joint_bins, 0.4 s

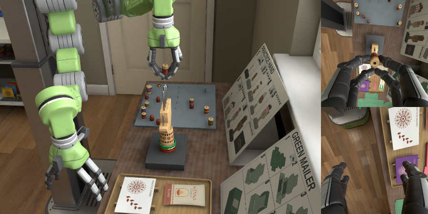R joints 72 -13 53 77 107 163 47, 201 -564 134, 0 1 -100, 98 -20 0, 126, tips 18 -74 147, 18 74 147, -18 74 147, -18 -74 147. L joints -54 35 65 14 115 153 -8, 402 -245 312, -1 2 -100, 100 5 -1, 13, tips 18 14 146, 18 -15 146, -18 -5 146, -18 6 146. Torso joints 682. Base. Camera 533 -1164 771, -14 84 -53, 99 13 -5

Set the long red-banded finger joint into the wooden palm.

128 127 129 128 128 128 128 255 128 128 128 128 128 128 128 128 128 128 128 128 120 165 77 135 142 112 141 0 128 128 128 128 128 128 128 128 128 128 128 128 128 128 128 128
